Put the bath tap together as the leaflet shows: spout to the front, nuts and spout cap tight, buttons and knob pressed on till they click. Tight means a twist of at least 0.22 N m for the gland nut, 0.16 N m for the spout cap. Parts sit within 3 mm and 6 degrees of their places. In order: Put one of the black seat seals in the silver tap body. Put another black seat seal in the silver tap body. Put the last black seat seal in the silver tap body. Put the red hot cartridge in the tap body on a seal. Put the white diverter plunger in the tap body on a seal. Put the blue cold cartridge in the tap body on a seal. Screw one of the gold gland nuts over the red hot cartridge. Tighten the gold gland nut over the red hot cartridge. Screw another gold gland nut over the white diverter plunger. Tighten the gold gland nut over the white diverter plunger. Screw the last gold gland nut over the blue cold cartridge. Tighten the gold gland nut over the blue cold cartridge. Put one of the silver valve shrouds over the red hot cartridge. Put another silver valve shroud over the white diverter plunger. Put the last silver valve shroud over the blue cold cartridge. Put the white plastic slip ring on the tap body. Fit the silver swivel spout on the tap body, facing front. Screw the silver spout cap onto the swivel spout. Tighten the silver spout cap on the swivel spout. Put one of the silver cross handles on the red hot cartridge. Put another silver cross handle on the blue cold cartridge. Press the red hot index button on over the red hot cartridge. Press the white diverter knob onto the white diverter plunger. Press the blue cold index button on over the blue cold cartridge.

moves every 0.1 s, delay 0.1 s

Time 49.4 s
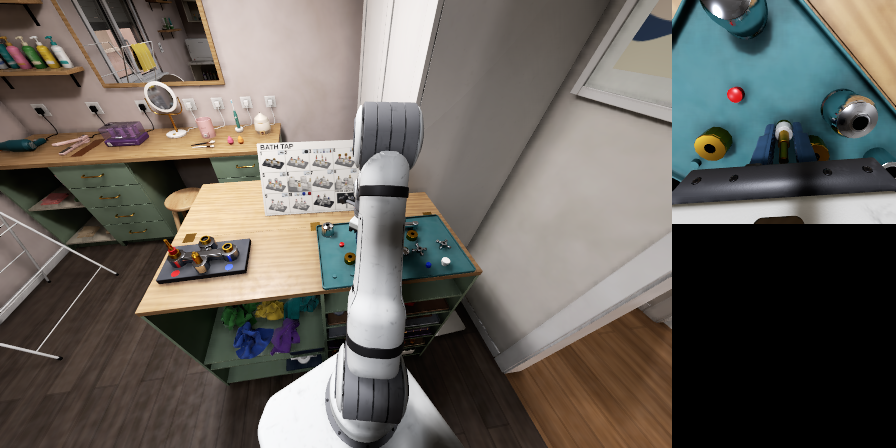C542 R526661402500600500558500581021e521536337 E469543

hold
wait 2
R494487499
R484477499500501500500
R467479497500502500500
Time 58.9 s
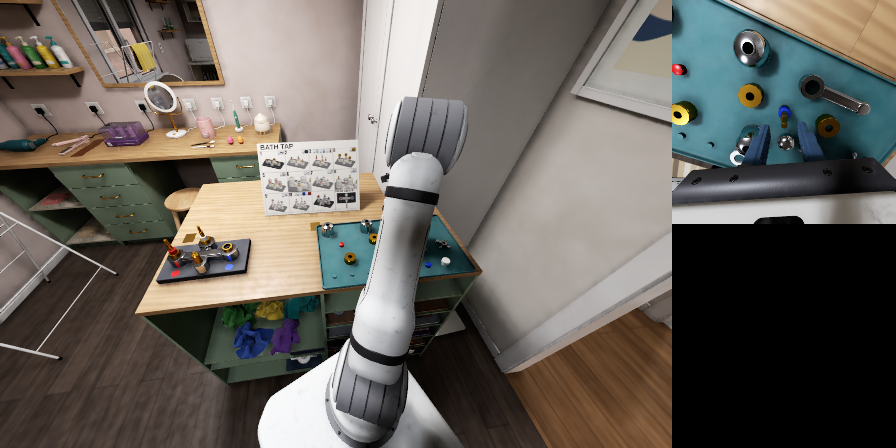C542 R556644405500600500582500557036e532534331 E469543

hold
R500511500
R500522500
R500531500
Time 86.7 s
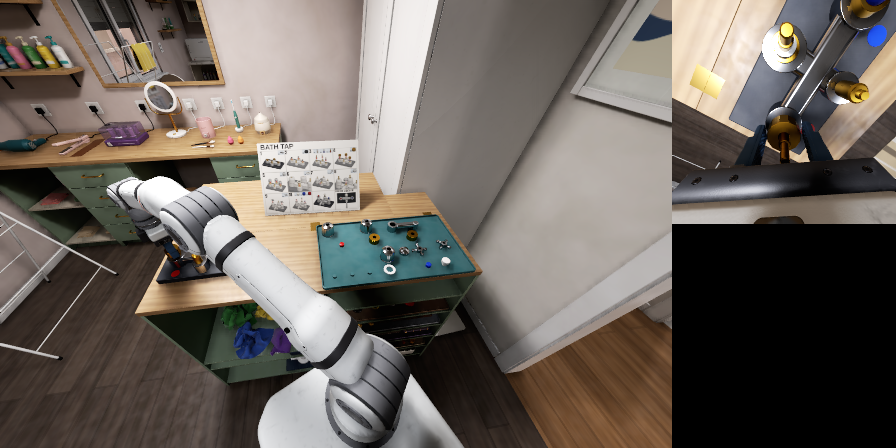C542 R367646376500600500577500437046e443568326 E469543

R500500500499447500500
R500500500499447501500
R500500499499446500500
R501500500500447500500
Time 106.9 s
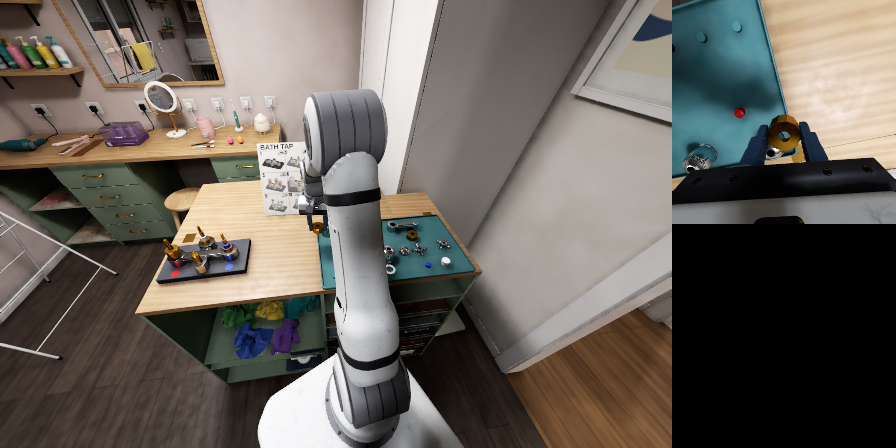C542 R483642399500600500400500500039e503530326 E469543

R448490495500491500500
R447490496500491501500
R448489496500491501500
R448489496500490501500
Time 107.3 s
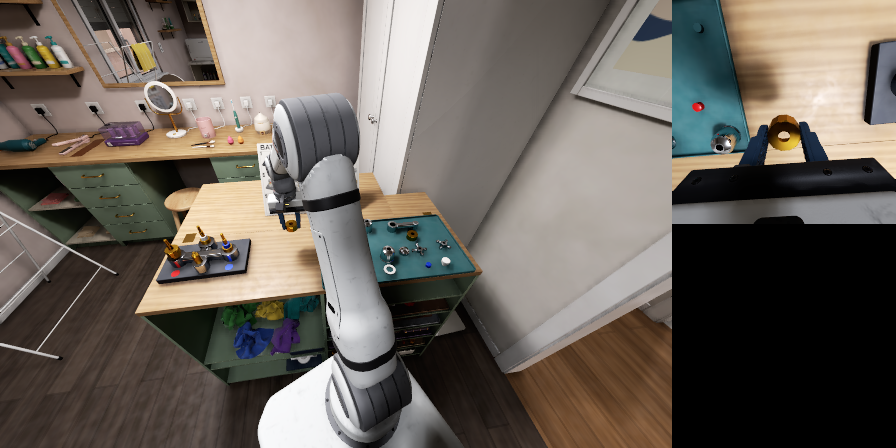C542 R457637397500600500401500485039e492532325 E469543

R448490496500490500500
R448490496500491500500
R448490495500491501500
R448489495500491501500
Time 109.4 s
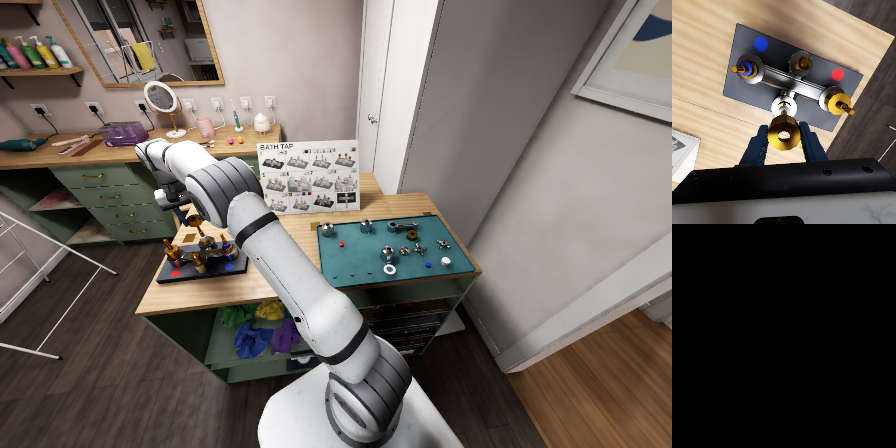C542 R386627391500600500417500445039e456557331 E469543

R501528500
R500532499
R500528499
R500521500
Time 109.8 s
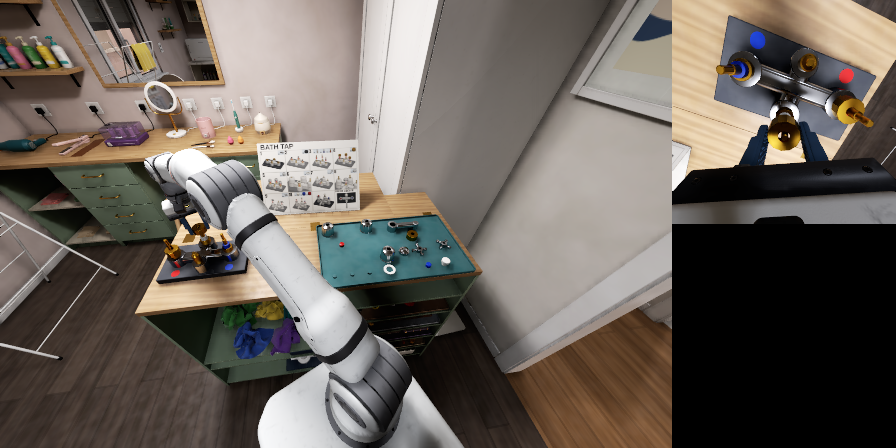C542 R386640391500600500417500445039e454559332 E469543

R501514500
R501510500
R500505500
hold
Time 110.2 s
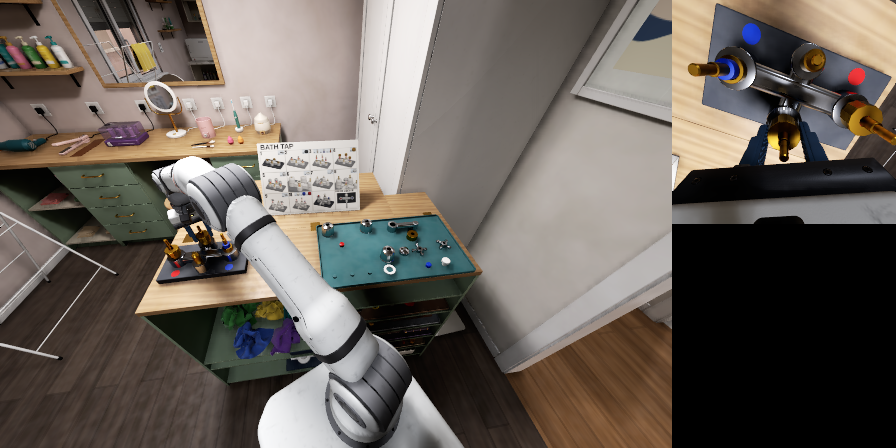C542 R386645391499600500417499445039e454560333 E469543

hold
R501501499500523499500
R501501499500546499500
R501501499500554499500
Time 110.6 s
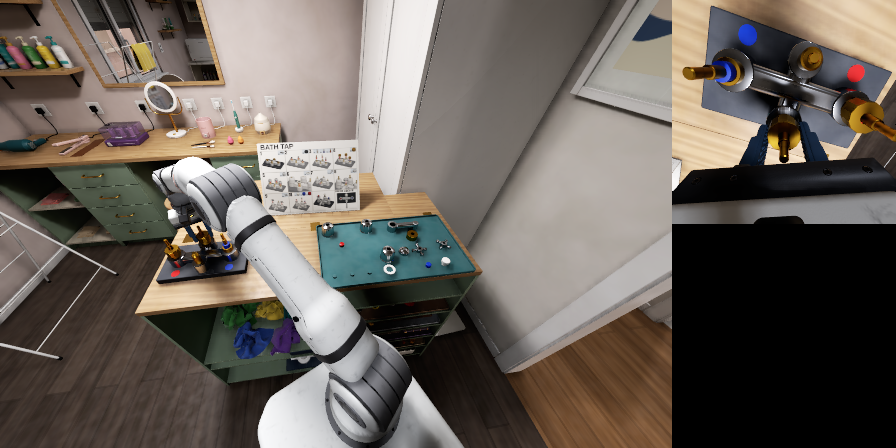C542 R386645391499600500410499456039e454560333 E469543

R501501499500555499500
R501501499500555499500
R501501499500555499500
R501501499500556499500
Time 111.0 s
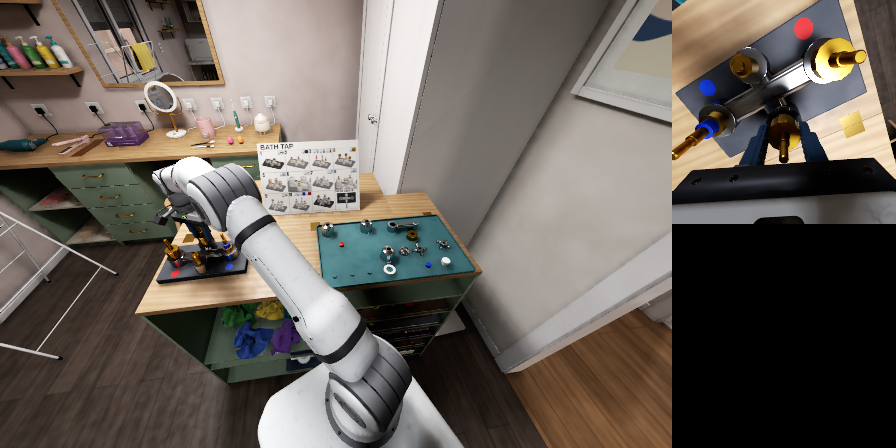C542 R386645391499600500410499544039e454560333 E469543

R501501499500556499500
R501501499500555499500
R502501499500555499500
R502501499500556499500
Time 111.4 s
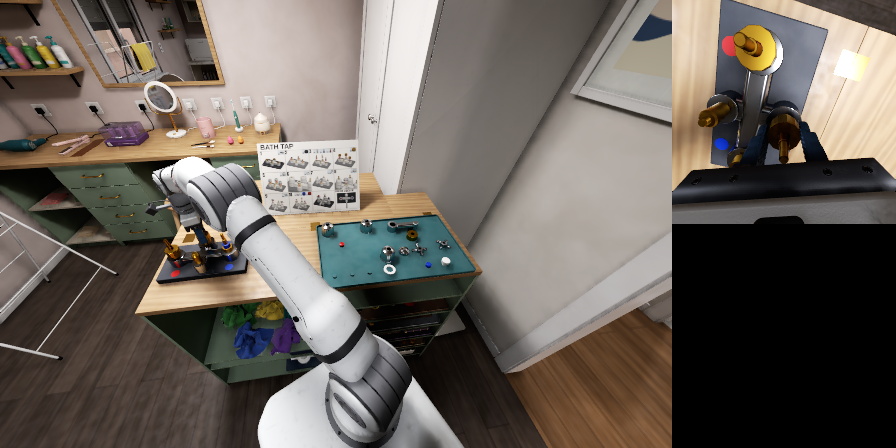C542 R386645391499600501472499596039e454560333 E469543

R502501499500556499500
R502501499500555499500
R502501499499555499500
R502501499499556499500
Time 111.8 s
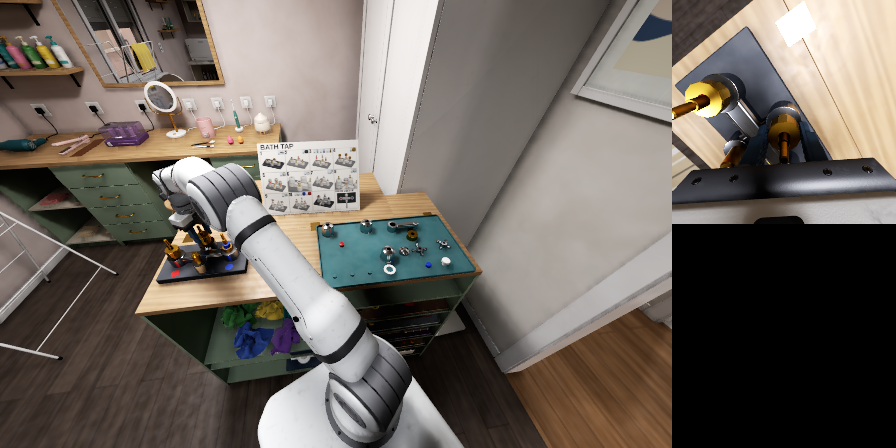C542 R386645391499600501543500590039e454560333 E469543

R502501499500556499500
R501501499500556499500
R501501499499555499500
R501501499499555499500
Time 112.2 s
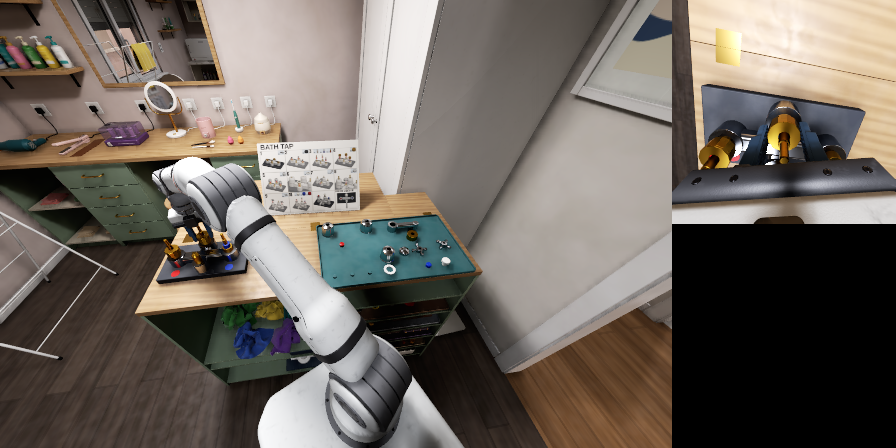C542 R386645391499600501596500529039e454560333 E469543

R501501498500555499500
R501501498500555499500
R501501499500555499500
R501500499500556499500
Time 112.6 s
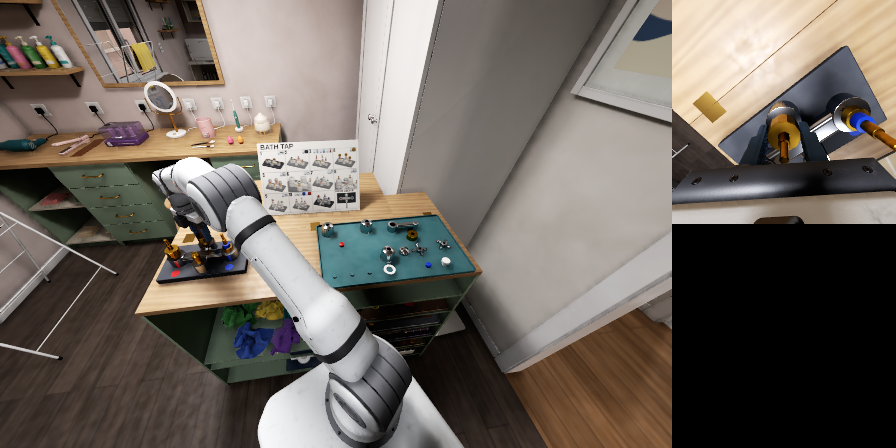C542 R386646391499600501581501441039e454561333 E469543

R501500499500555499500
R501500499500555499500
R501500499500555499500
R501500499500555499500
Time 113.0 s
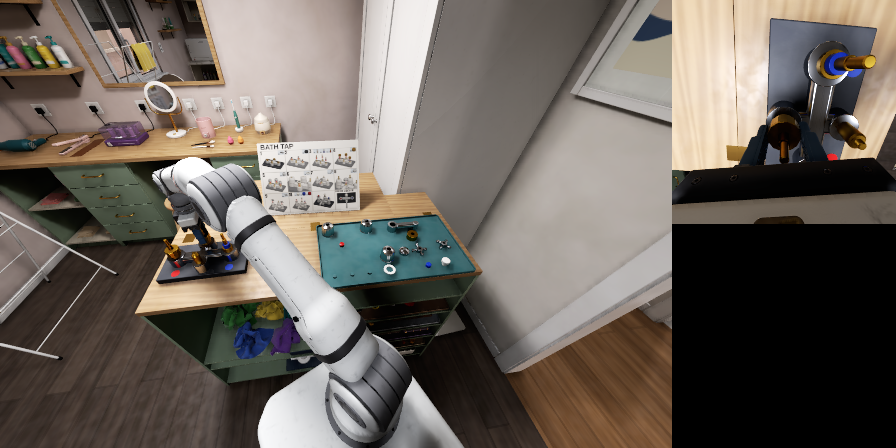C542 R386646391499600500521500402039e454561333 E469543

R501500499500551499500
R501500499500532499500
hold
R501500499500502499500
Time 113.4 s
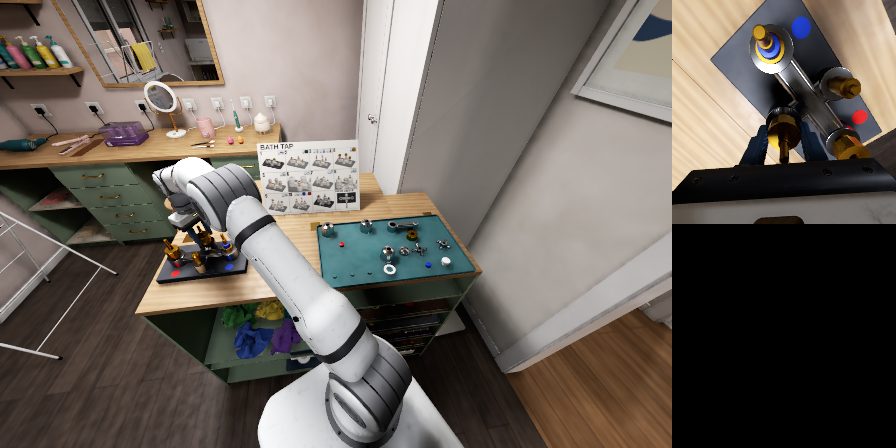C542 R386646391499600500453500412039e454561333 E469543

hold
hold
R501501499500499499514
R501501499500499499507
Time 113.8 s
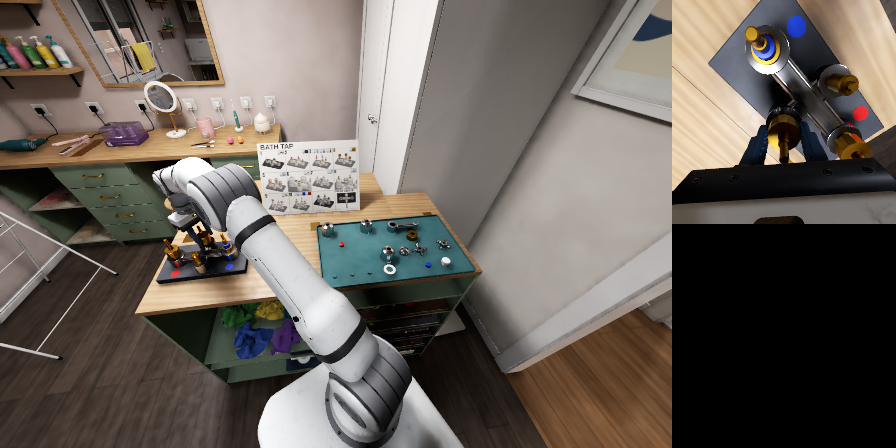C542 R386646391499600500452500412039e454560333 E469543

hold
R500499500
hold
hold
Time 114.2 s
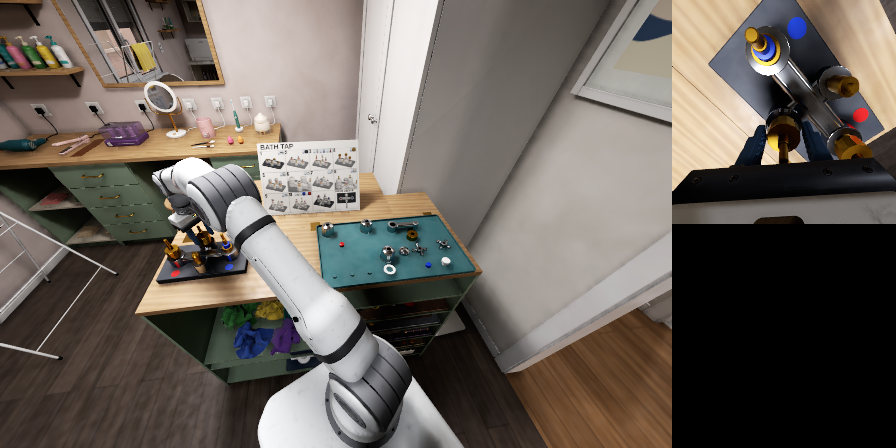C542 R386646391500600500453500412046e454561333 E469543

R500500500500496500500
R500500500499478500500
R500499500499458500500
R500499500500448500500
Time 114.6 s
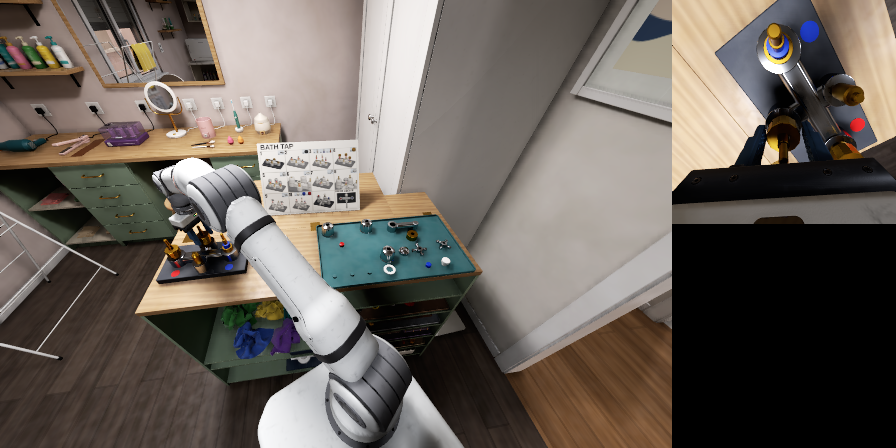C542 R386646391500600500474500403046e453561333 E469543

R500499500500447501500
R500500500499447501500
R500500500499447500500
R500500500500446500500
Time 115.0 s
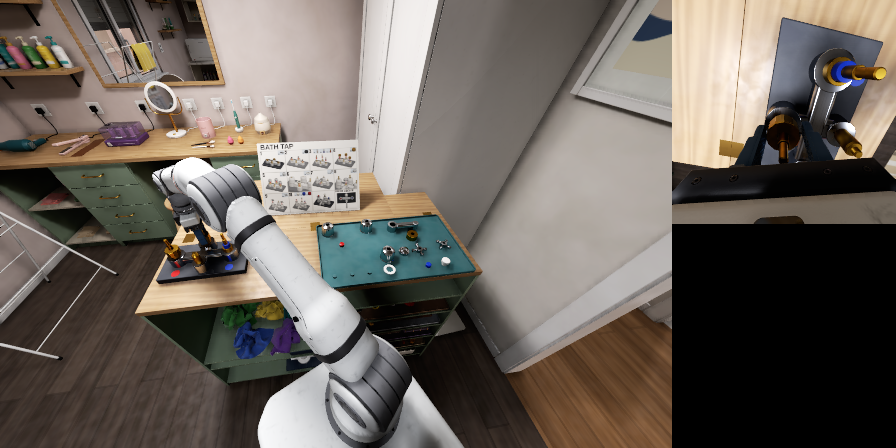C542 R386646391500600500560500420046e453561333 E469543

R500499500500446500500
R501499500499447500500
R500500500499447500500
R500500500499447500500
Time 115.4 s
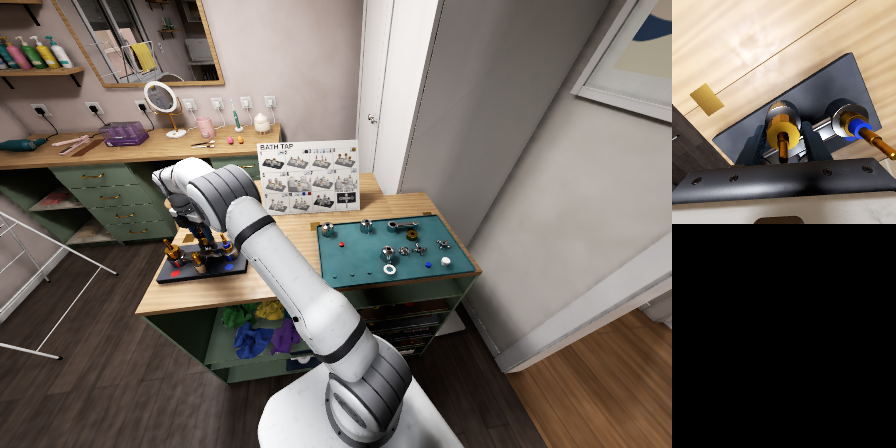C542 R386646391500600500597500478046e453561333 E469543

R500499500500446500500
R500499500500446501500
R500500500499447500500
R500500500499447500500
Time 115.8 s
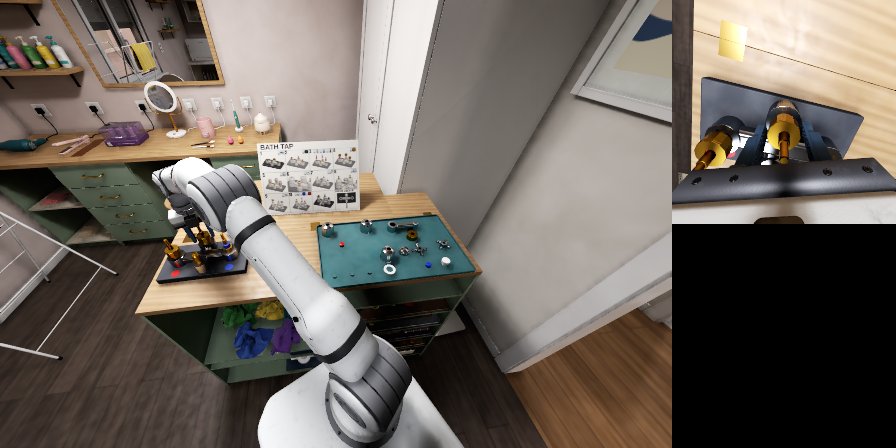C542 R386646391500600500583500555046e454561333 E469543

R500500500499447500500
R501499500500447500500
R500500500500446501500
R500500499499446501500
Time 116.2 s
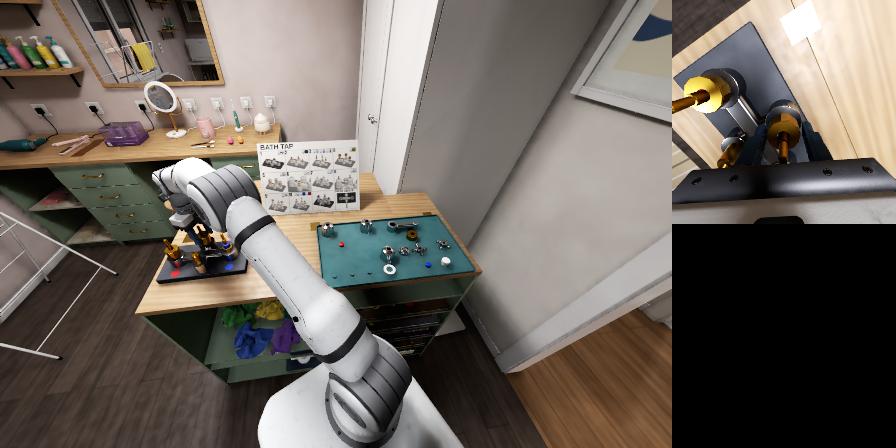C542 R386646391500600500508500600046e453561333 E469543

R500499500500447500500
R500499500500447500500
R500500500500447500500
R500500500499447500500
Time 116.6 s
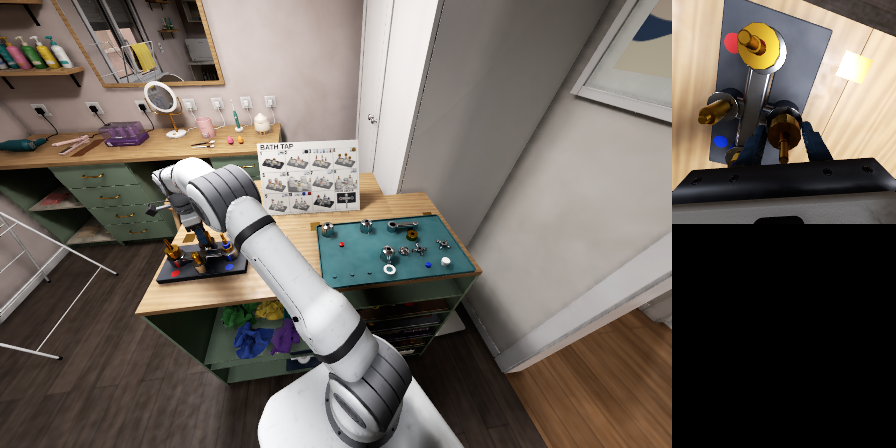C542 R386646391500600500434500575046e454561333 E469543

R500499500499446500500
R500500500500446501500
R500500500500450501500
R500499500500469500500
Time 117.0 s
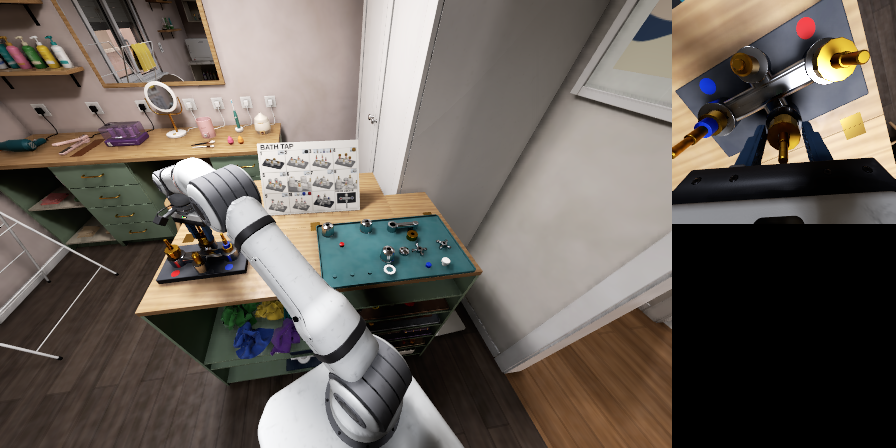C542 R386646391500600500400500506046e453561333 E469543

hold
hold
R501500499500500500484
hold
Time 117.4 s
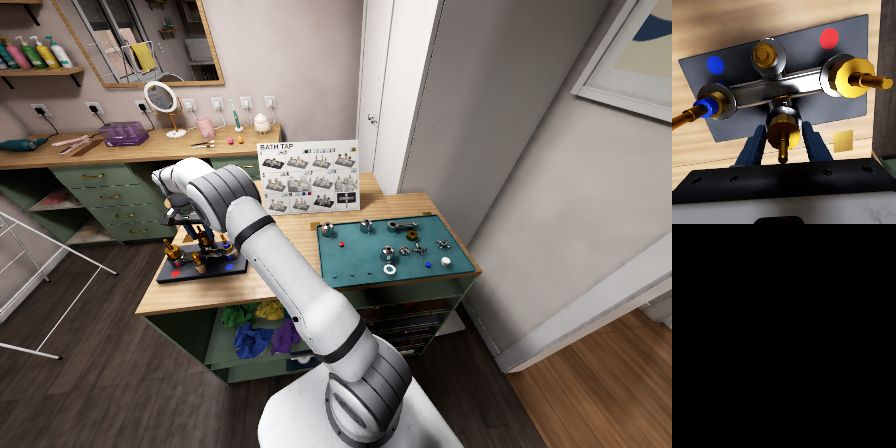C542 R386646391500600500400500496046e453561333 E469543

hold
hold
hold
hold
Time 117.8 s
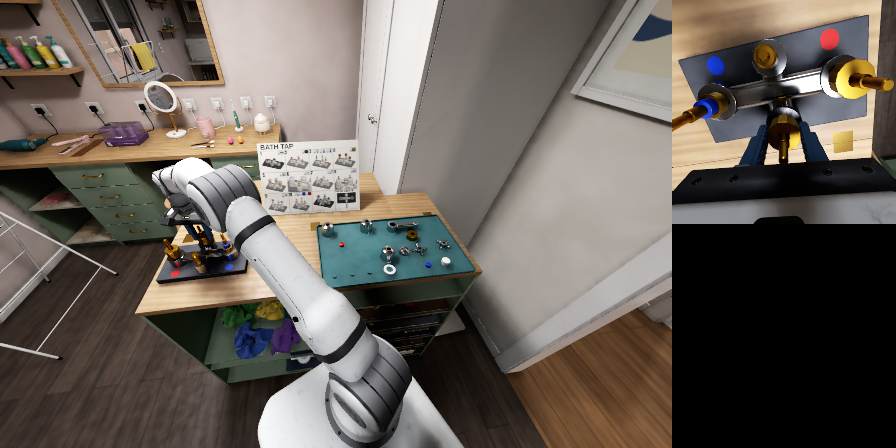C542 R386646391500600500400500496039e454561333 E469543

R500499500500504500500
R500499500500522500500
R500499500500542500500
R500499500500552500500
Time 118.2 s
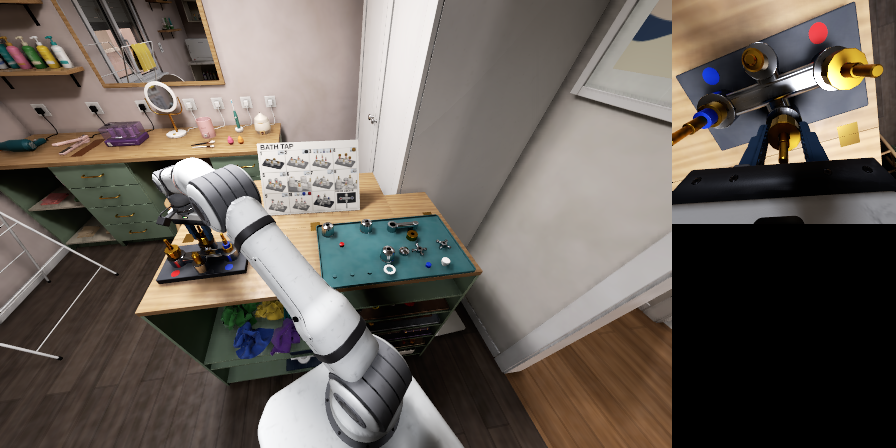C542 R386646391500600500404500529039e454561333 E469543

R501499500501554500500
R501499500501553499500
R501499500501553499500
R501499500501554499500
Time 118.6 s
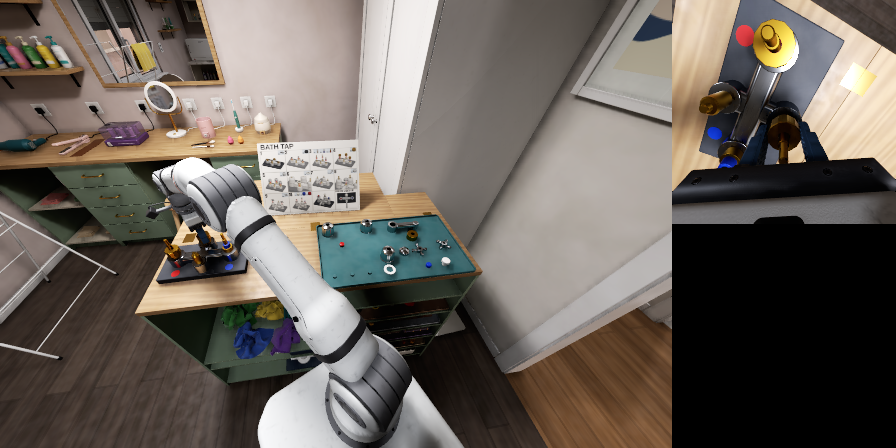C542 R386646391500600500445500584039e454561333 E469543

R501499500500554499500
R501499500500553499500
R501499500501553499500
R501499500501553499500
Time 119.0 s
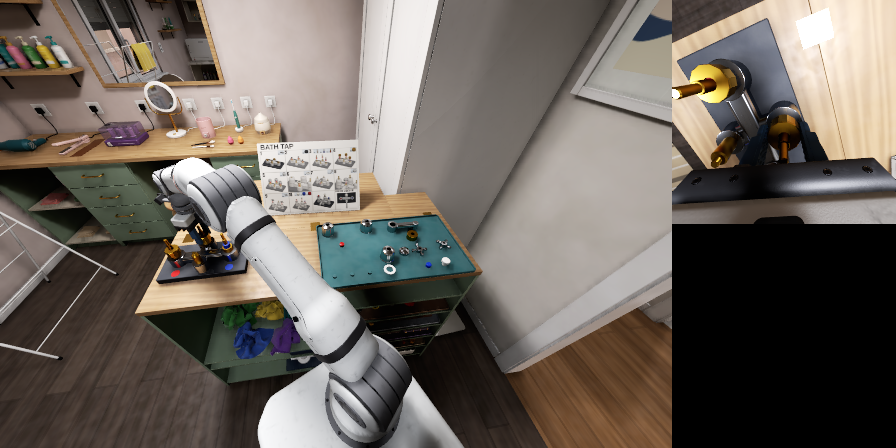C542 R386646391500600500532500595039e454561333 E469543

R501499500501554499500
R501499500501554499500
R501499500501553499500
R501499499501553499500
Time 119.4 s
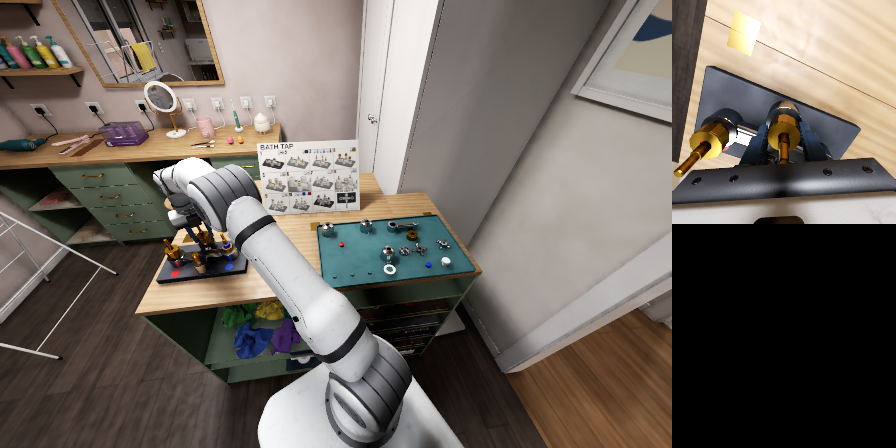C542 R386646391499600500586501551039e454561333 E469543

R501500499501554499500
R501500499501554498500
R501500499500553498500
R500500499500553498500
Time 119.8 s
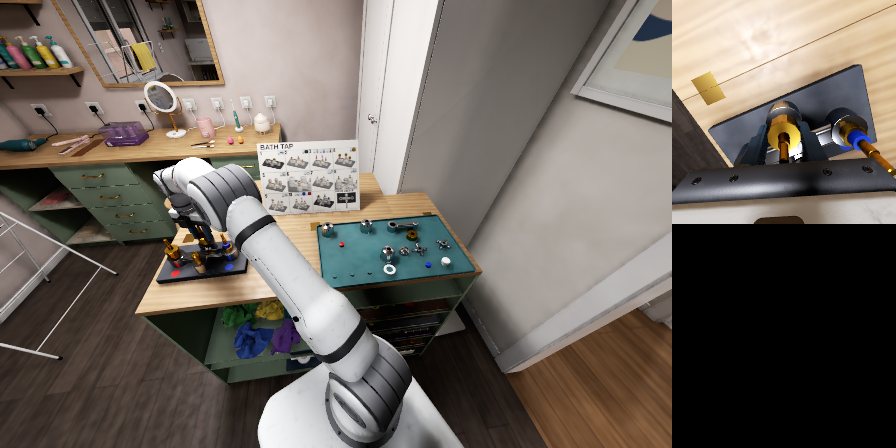C542 R386646391499600500596501473039e454561333 E469543

R500500499500553498500
R500500499500553498500
R500500499500554499500
R500500499500554499500
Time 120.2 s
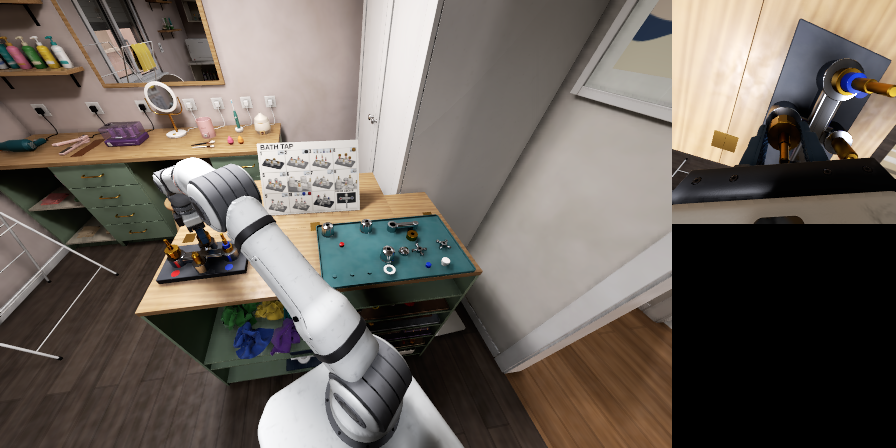C542 R386646391499600500548501412039e454561333 E469543

R500500499500553499500
R500500500500553499500
R500500500500550499500
R500499500500531499500
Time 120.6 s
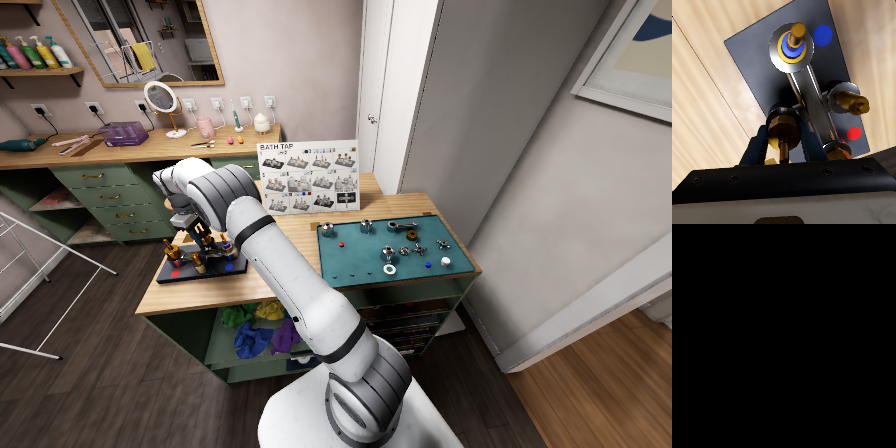C542 R386646391499600500462500407039e454561333 E469543

R500499500500511499500
hold
hold
R500499500500500500514
R500499500500500500507
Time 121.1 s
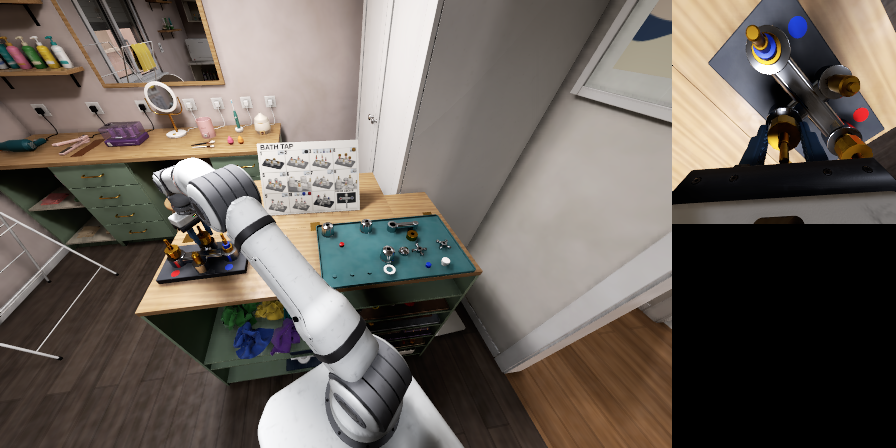C542 R386646391500600500453500412039e453561333 E469543

hold
hold
R500500500500496500500
R500500500500478500500
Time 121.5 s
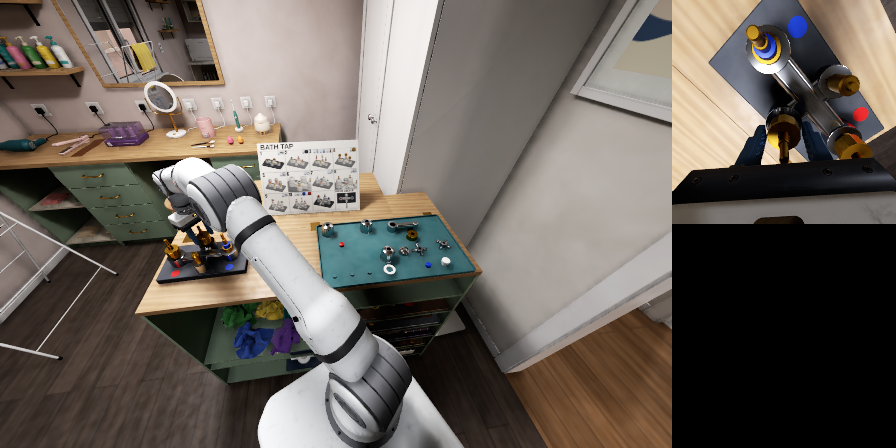C542 R386646391500600500454500411046e454561333 E469543

R500500500499458500500
R500500500499448500500
R501500500500447500500
R501500499500447500500
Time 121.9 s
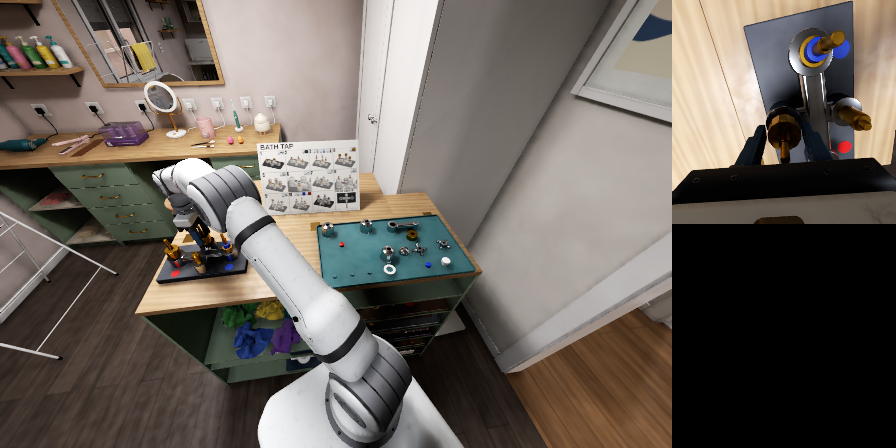C542 R386646391500600500514500401046e453561333 E469543

R500499499499446500500
R500500500499446500500
R500500500499447500500
R500499500500447501500
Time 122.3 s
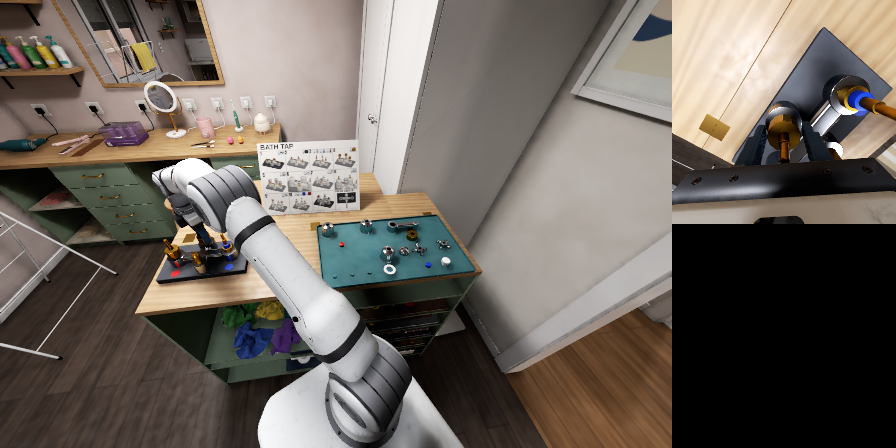C542 R386646391500600500581500442046e453561333 E469543

R500499500500447501500
R501500500499447500500
R500500500499446500500
R500500500500446500500
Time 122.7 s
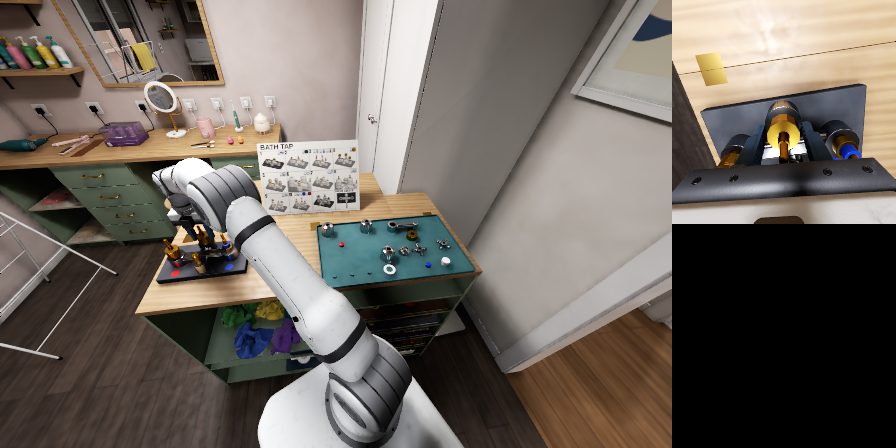C542 R386646391500600500598500518046e453561333 E469543

R500499500500447500500
R500499499499447500500
R500500500499447500500
R501500500500447500500
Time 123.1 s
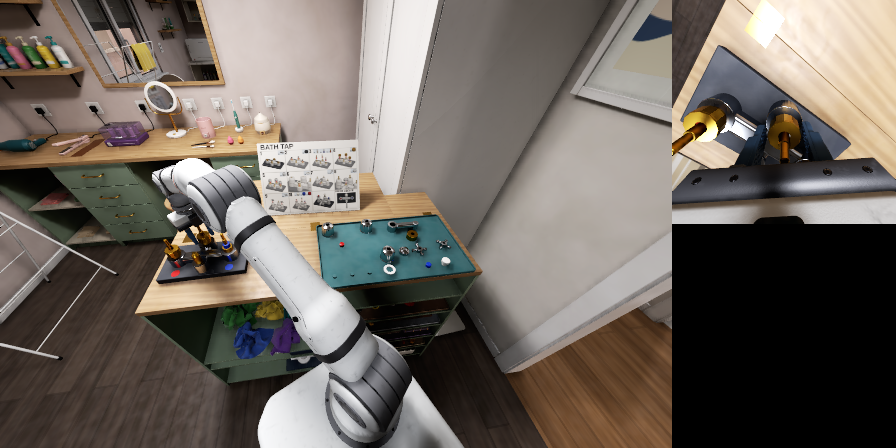C542 R386646391500600500555500583046e453561333 E469543

R501500500500446501500
R500500500499446501500
R500500500499447500500
R500500500500447500500
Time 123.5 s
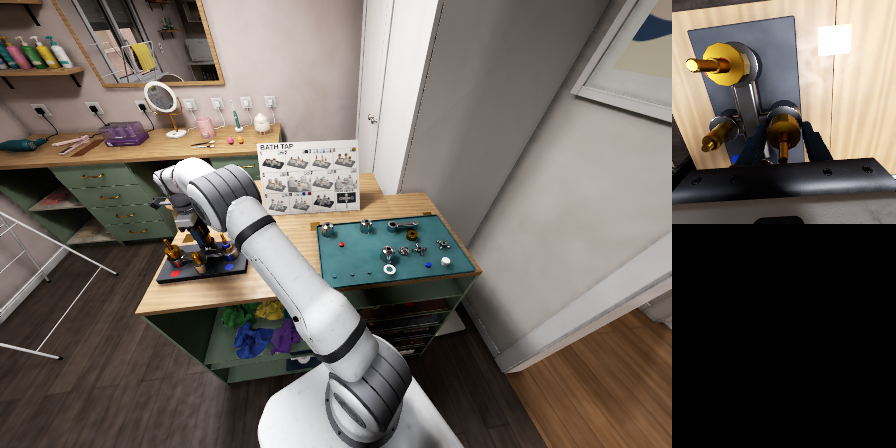C542 R386646391500600500468500595046e453561333 E469543

R500499499500446500500
R500499500500446500500
R500500500500447501500
R500500500499447501500
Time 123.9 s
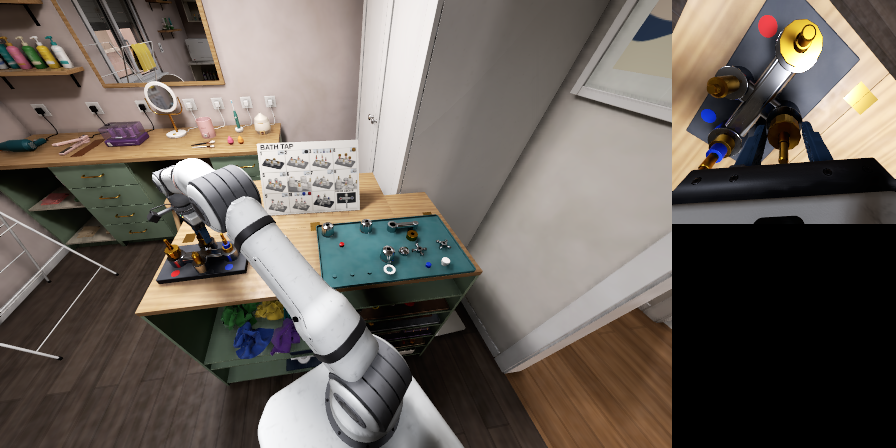C542 R386646391500600500414500551046e453561333 E469543

R500499500499450500500
R500500500500469500500
R500500500500489500500
hold
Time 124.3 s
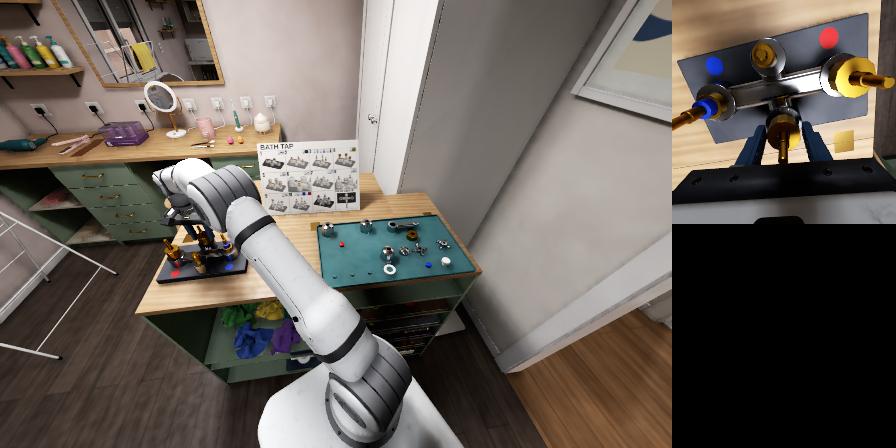C542 R386646391500600500400500496046e453561333 E469543

R500500500500500500484
hold
hold
hold
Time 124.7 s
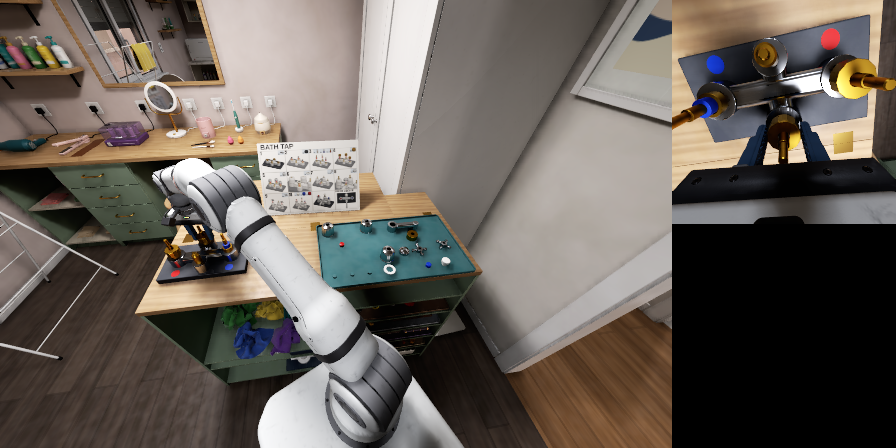C542 R386646391500600500400500496040e453561333 E469543

hold
hold
R500499500500504500500
R500499500500523500500
R500499500501543500500
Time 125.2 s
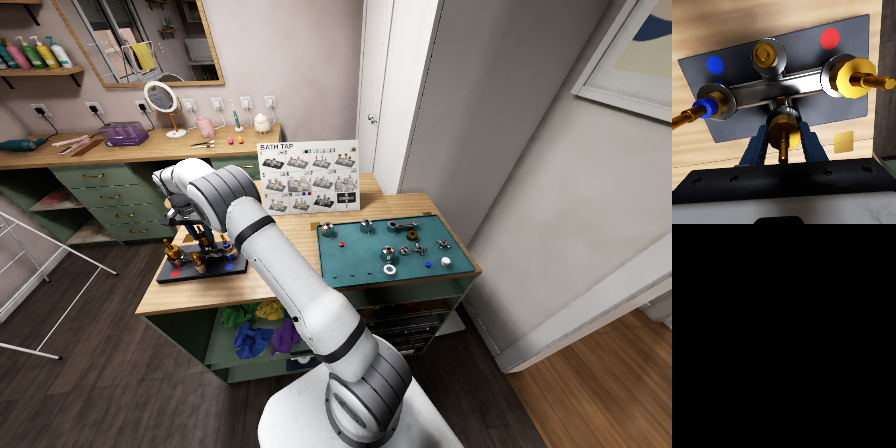C542 R386646391500600500400500502039e453561333 E469543

R500499500501552500500
R500499500501553499500
R500499500501553499500
R500499500501553499500
